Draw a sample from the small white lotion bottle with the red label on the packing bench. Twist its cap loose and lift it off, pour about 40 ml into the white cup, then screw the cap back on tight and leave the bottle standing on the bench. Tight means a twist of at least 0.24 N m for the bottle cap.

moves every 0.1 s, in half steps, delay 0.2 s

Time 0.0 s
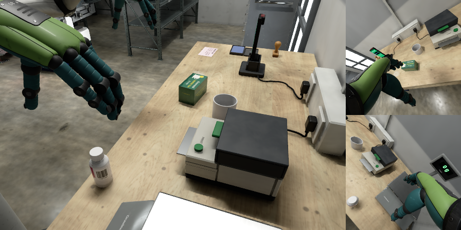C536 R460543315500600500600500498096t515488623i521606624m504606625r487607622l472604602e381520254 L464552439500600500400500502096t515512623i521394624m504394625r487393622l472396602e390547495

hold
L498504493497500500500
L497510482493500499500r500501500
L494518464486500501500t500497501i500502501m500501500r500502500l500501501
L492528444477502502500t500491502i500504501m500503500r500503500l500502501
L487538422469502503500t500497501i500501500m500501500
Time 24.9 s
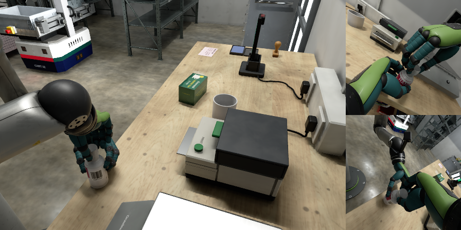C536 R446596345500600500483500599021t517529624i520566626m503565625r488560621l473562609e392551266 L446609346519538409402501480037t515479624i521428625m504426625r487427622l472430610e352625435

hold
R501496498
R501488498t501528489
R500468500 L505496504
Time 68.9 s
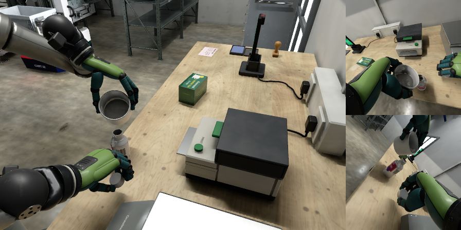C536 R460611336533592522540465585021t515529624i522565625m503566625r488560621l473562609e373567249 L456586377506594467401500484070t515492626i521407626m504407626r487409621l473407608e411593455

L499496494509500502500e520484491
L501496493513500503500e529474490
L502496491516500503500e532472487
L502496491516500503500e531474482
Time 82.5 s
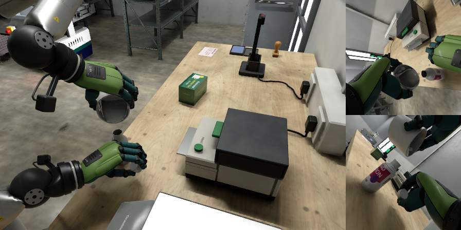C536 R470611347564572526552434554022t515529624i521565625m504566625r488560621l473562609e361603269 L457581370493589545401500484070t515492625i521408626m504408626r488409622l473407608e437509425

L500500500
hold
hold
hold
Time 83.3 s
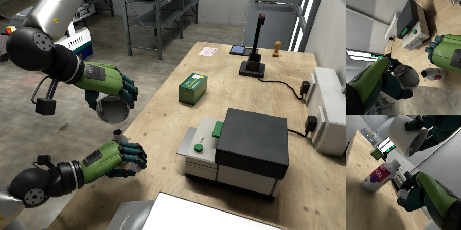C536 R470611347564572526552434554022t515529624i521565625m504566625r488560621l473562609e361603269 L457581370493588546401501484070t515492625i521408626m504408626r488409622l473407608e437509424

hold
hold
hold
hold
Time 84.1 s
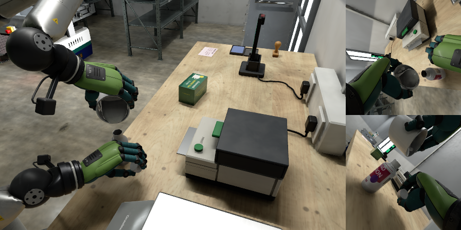C536 R470611347564572526552434554022t515529624i521565625m504566625r488560621l473562609e361603269 L457581370493588546401501484070t515492625i521408626m504408626r488409622l473407608e437509424

hold
hold
hold
hold
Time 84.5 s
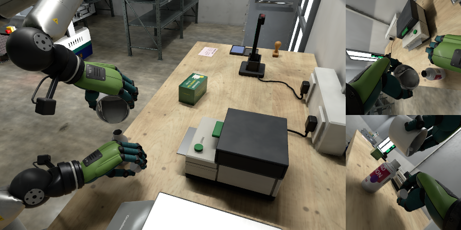C536 R470611347564572526552434554022t516528624i521565625m504565625r488560621l473562609e361603269 L457581370493588546401501484070t515492625i521408626m504408626r488409622l473407608e437509424

hold
hold
hold
L500498500502500501500
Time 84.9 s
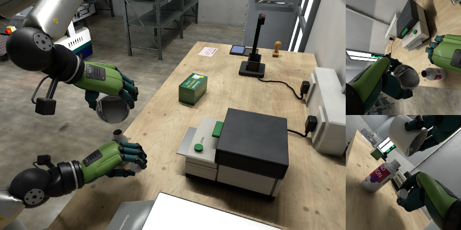C536 R470611347564572526552434554022t516528624i521565625m504565625r488560621l473562609e361603269 L457581370493588546401501484070t515492625i521408626m504408626r488409622l473407608e437509424

hold
L500500497503500500500
hold
L500500500
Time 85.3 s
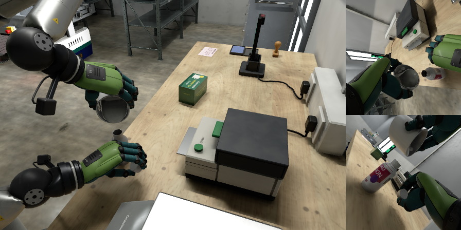C536 R470611347564572526552434554022t516528624i521565625m504565625r488560621l473562609e361603269 L457581370493588547401500484070t515492625i521408626m504408626r488409622l473407608e437509424

hold
hold
hold
hold
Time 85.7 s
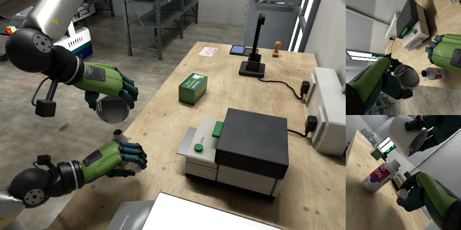C536 R470611347564572526552434554022t516528624i521565625m504565625r488560621l473562609e361603269 L457581369493588547401501484070t515492625i521408626m504408626r488409622l473407608e437509424

hold
hold
Rt503528489
hold
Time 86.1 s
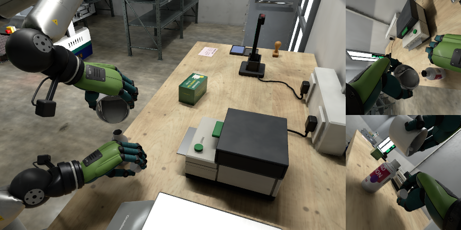C536 R470611347564572526552434554022t516528624i521565625m504565625r488560621l473562609e361603269 L457581369493588547401501484070t515492625i521408626m504408626r488409622l473407608e437509424

hold
hold
L501498498502500501500e495486493
hold
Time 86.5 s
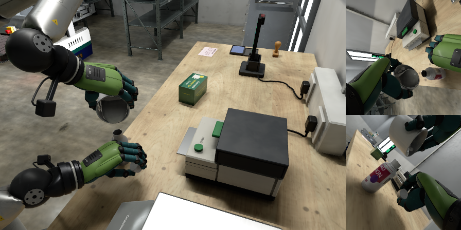C536 R470611347564572526552434554022t516528624i521565625m504565625r488560621l473562609e361603269 L457581369493588547401501484070t515492625i521408626m504408626r488409622l473407608e437509424

L500498497503500500500i499530498m501509500r499504500e495482488
Le493480486
hold
hold
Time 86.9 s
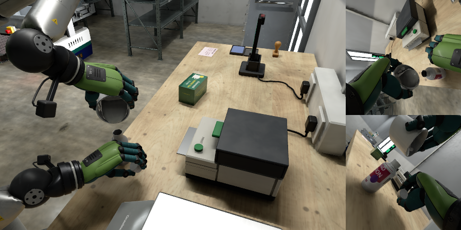C536 R470611347564572526552434554022t516528624i521565625m504565625r488560621l473562609e361603269 L457581369492587549401500484070t515492625i521408626m504408626r487409622l473407608e436505421

hold
hold
hold
hold
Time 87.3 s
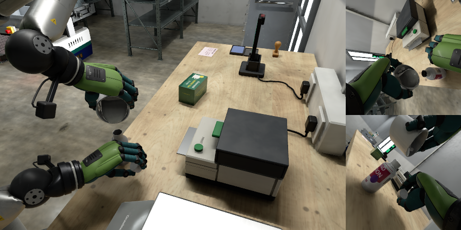C536 R470611347564572526552434554022t516528624i521565625m504565625r488560621l473562609e361603269 L457580369492587549401500484070t515492625i521408626m504408626r487410622l473407608e436505421

hold
hold
hold
hold
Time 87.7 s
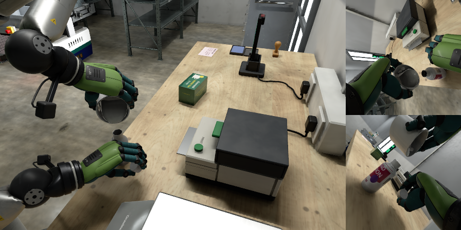C536 R470611347564572526552434554022t516528624i521565625m504565625r488560621l473562609e361603269 L457580369492587549401500484070t515492625i521408626m504408626r487410622l473407608e436505421

Rt502528490
hold
hold
hold
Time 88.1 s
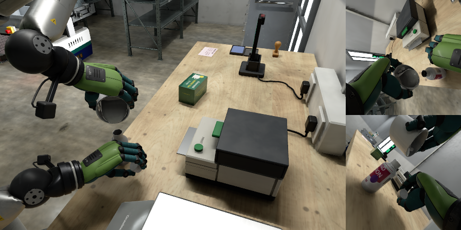C536 R470611347564572526552434554022t515528624i521565625m504566625r488560621l473562609e361603269 L457581369492587549401500484070t515492625i521408626m504408626r487410622l473407608e436505421

hold
hold
hold
Lm500509500r501504500
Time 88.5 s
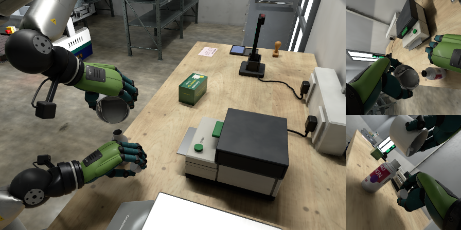C536 R470611347564572526552434554022t514528624i521565625m504566625r488560621l473562609e361603269 L457581369492587549401500484070t515492625i521408626m504408626r487410622l473407608e436505421

hold
hold
L500500500502500501500
L501500498503500500500
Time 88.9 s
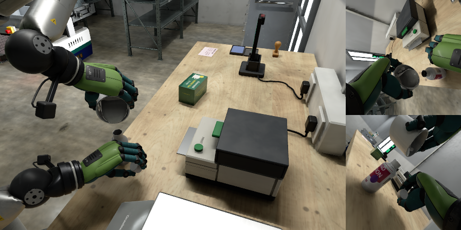C536 R470611347564572526552434554022t514528624i521565625m504566625r488560621l473562609e361603269 L457581369492587549401500484070t515492625i521408626m504408626r487410622l473407608e436505421

L503500500503500500500
hold
L500500500502500501500
L500500500
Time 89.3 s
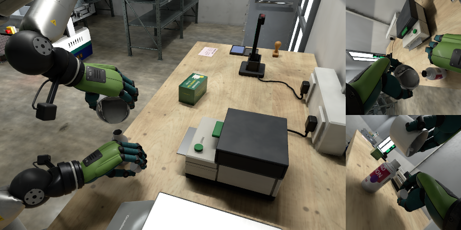C536 R470611347564572526552434554022t514528624i521565625m504566625r488560621l473562609e361603269 L457581369492586550401500484070t515492625i521408626m504408626r487410622l473407608e436505420

Rt504528489i499480493
hold
hold
hold
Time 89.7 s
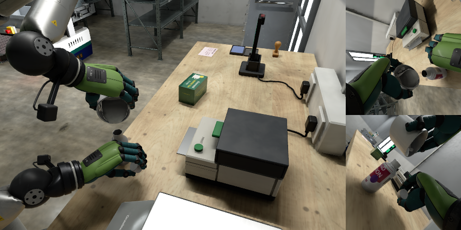C536 R470611347564572526552434554022t515528624i521565625m504566625r488560621l473562609e361603269 L457581369492586551401500484070t515492625i521408626m504408626r487410622l473407608e436505420

hold
hold
hold
hold
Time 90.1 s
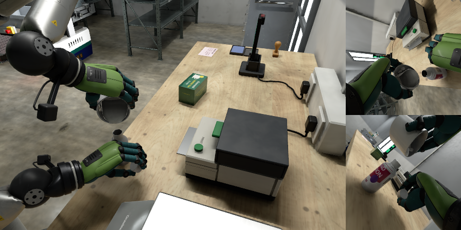C536 R470611347564572526552434554022t515529624i521565625m504566625r488560621l473562609e361603269 L457581369492586551401500484070t515492625i521408626m504408626r487410622l473407608e436505420

hold
hold
L501500498503500500500
hold
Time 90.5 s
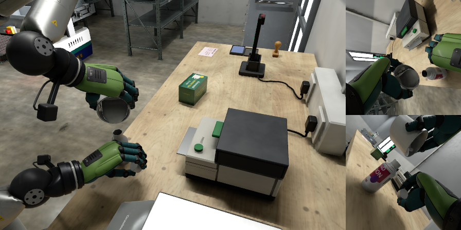C536 R470611347564572526552434554022t515529624i521565625m504566625r488560621l473562609e361603269 L457581369492586551401500484070t515492625i521408626m504408626r487410622l473407608e436505420

L500500497
hold
hold
hold
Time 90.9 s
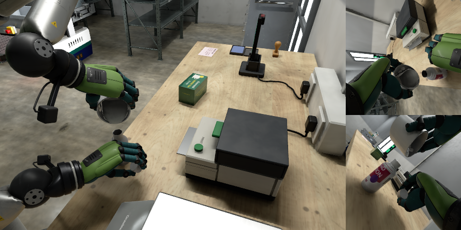C536 R470611347564572526552434554022t515529624i521565625m504566625r488560621l473562609e361603269 L457581369492585552401500484070t515492625i521408626m504408626r487410622l473407608e436505419

hold
hold
hold
hold
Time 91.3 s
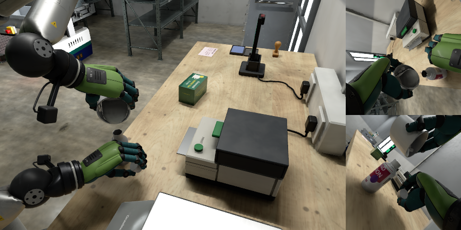C536 R470611347564572526552434554022t515529624i521565625m504566625r488560621l473562609e361603269 L457581369492585552401500484070t515492625i521408626m504408626r487410622l473407608e436505419

Rt505528489 Lt503460492m499509499
hold
hold
L500500500503500500500
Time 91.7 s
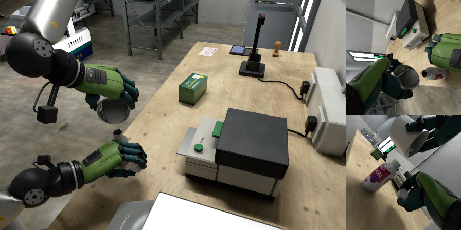C536 R470611347564572526552434554022t516529624i521565625m504566625r488560621l473562609e361603269 L457581369492585552401500484070t515493625i521408626m504408626r487410622l473407608e436505419

L501500498
L501498498503500500500
L498498499
L498498499502500501500
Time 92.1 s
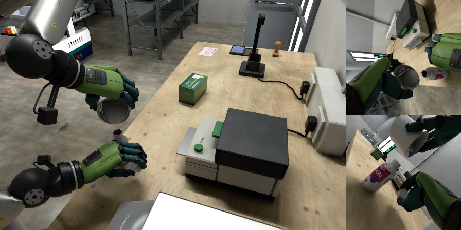C536 R470611347564572526552434554022t516529624i521565625m504566625r488560621l473562609e361603269 L457581369492585553401501484070t515493625i521408626m504408626r487410622l473407608e436505418

hold
L500500500
hold
Rt502527490i499479492
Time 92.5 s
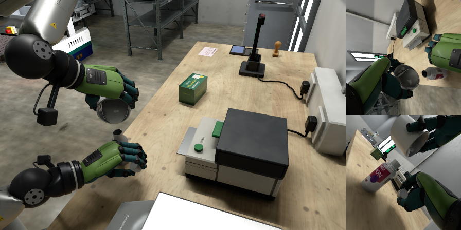C536 R470611347564572526552434554022t516529624i521565625m504566625r488560621l473562609e361603269 L457580369491584553401500484070t515493625i521408626m504408626r487410622l473407608e436505418

hold
hold
hold
hold
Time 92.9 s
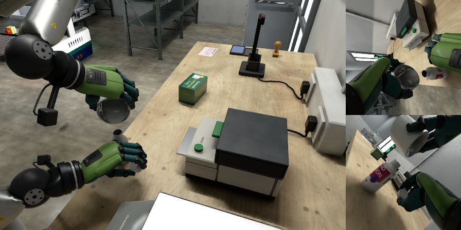C536 R470611347564572526552434554022t515529624i522565625m504566625r488560621l473562609e361603269 L457581369491584553401500484070t515493625i521408626m504408626r487410622l473407608e436505418

hold
hold
hold
L500500500503500500500t501459492m501508500r501503500
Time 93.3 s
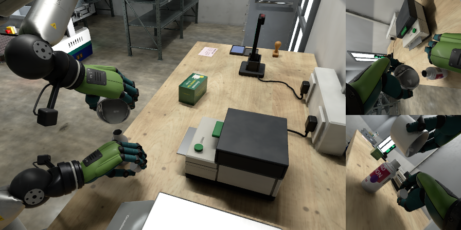C536 R470611347564572526552434554022t515529624i522565625m504566625r488560621l473562609e361603269 L457581369491584553401500484070t515493625i521408626m504408626r487410622l473407608e436505418

L500500497
L500500497503500500500
L500498500502500501500
Rt504528490
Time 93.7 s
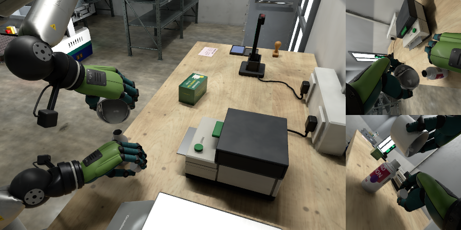C536 R470611347564572526552434554022t515529624i522565625m504566625r488560621l473562609e361603269 L457581368492583555401501484070t514492625i521408626m504408626r488409622l473407608e436505417

hold
hold
hold
hold
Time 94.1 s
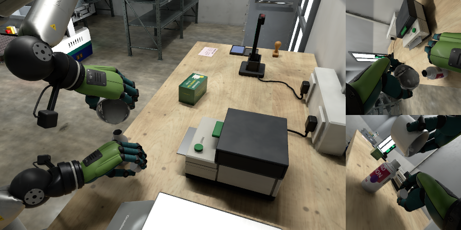C536 R470611347564572526552434554022t515529624i522565625m504566625r488560621l473562609e361603269 L457580369491583555401500484070t514492625i521408626m504408626r488409622l473407608e436505417

hold
hold
hold
hold
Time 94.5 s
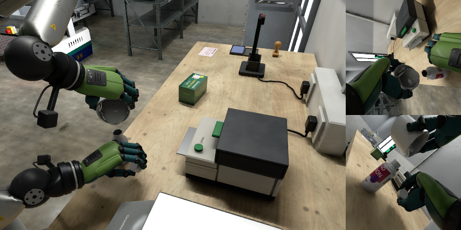C536 R470611347564572526552434554022t515529624i522565625m504566625r488560621l473562609e361603269 L457580369491583555401500484070t514492625i521408626m504408626r488409622l473407608e436505417

Lt503460492m499509499r500504500
hold
hold
L500500497503500500500
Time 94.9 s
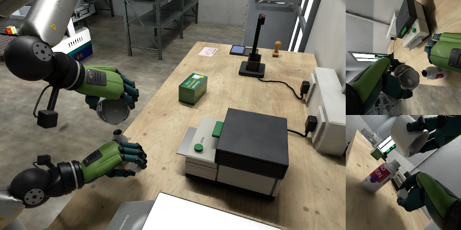C536 R470611347564572526552434554022t515529624i522565625m504566625r488560621l473562609e361603269 L457580369491583555401500484070t514492625i521408626m504408626r488409622l473407608e436505417

hold
L500500500503500500500
hold
L500500500
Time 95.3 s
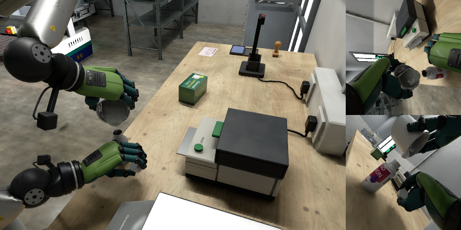C536 R470611347564572526552434554022t515529624i522565625m504566625r488560621l473562609e361603269 L457581368491582556401500484070t514492625i521408626m504408626r487410622l473407608e436505416

hold
hold
hold
Rt505528489
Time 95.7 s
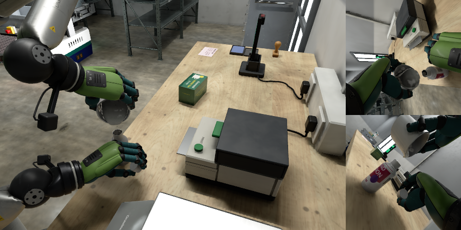C536 R470611347564572526552434554022t515529624i522565625m504566625r488560621l473562609e361603269 L457581368491582556401501484070t514492625i521408626m504408626r487410622l473407608e436505416

hold
hold
hold
hold
